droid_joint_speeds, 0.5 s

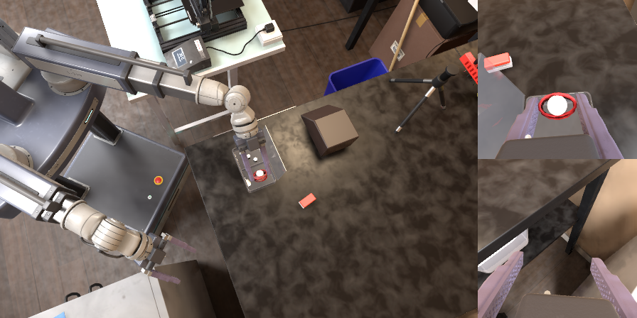R joints 3 2 7 0 -47 0, 619 -204 57, 68 -4 -74, -6 -100 0, 80. L joints 8 63 84 41 -63 -63, 716 121 71, 52 -52 -68, -70 -71 0, 43. Torso joints 623. Camera 757 -107 962, -13 26 -96, 92 40 -1

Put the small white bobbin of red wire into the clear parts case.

[0.00, 0.000, 0.000, 0.00, 0.00, 0.00, 0.00, -0.13, 0.027, 0.027, -0.46, -0.14, 0.27, 0.52, 0.000]
